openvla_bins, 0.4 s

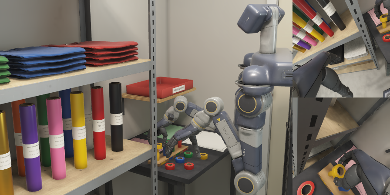R 55 231 1807, 2 97 22, -97 -4 26, 39, tips 15 18 124, 24 71 125, 6 72 126, -10 43 56, -22 42 51. L 149 226 1444, 2 98 22, 97 4 -26, 96, tips 15 12 123, 21 -106 124, 4 -106 125, -13 -107 122, -28 -104 102. Base. Camera 1490, -2 -97 -22

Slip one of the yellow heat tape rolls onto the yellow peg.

127 134 129 128 128 128 64 128 128 128 128 128 128 128 128 128 128 128 128 128 128 128 128 128 128 128 128 128 255 128 128 128 128 128 128 128 128 128 128 128 128 128 128 128 128 128 128
